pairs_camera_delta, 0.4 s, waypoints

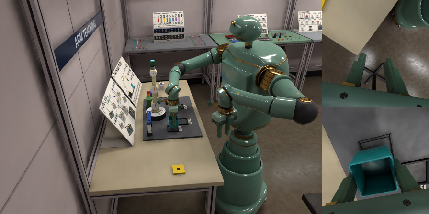R 78 86 1459, 5 87 49, -4 -48 87, 58. L 292 125 1120, 5 87 50, 89 -27 37, 33. Base. Camera 1727, -5 -87 -50

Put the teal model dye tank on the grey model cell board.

R: position x=-3 y=-1 z=+3 rotation rx=+0.1 ry=-0.1 rz=-0.3 grip=-10 | L: position x=+0 y=+0 z=+0 | base forward=+0 left=+0 turn_left=+0.0
